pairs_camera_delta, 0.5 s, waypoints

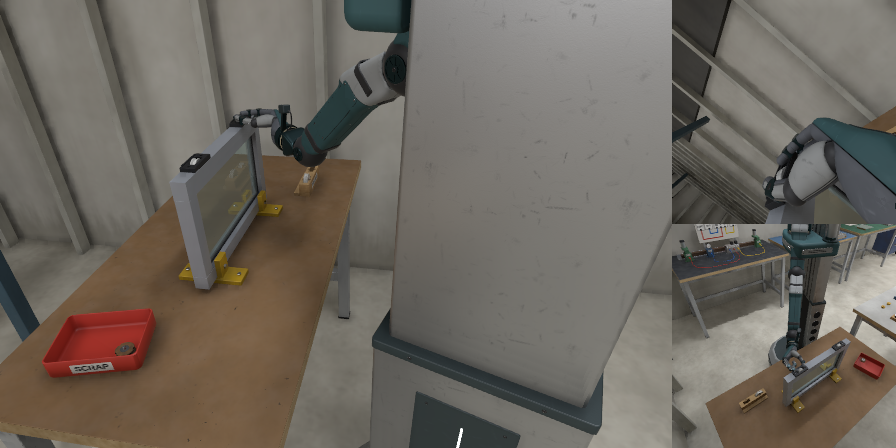R -234 -268 1075, -98 -16 15, 21 -52 83, 13, tips 19 26 123, 18 63 124, 7 44 69. Base. Camera 1343, -2 -85 -53

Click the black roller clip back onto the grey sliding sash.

position x=+0 y=+2 z=+2 rotation rx=-0.2 ry=+0.1 rz=-0.1 grip=+22 thumb thumb_x=-4 thumb_y=-14 thumb_z=+2 index index_x=-2 index_y=+18 index_z=+2 middle middle_x=+0 middle_y=+1 middle_z=-5 | base forward=+0 left=+0 turn_left=+0.0
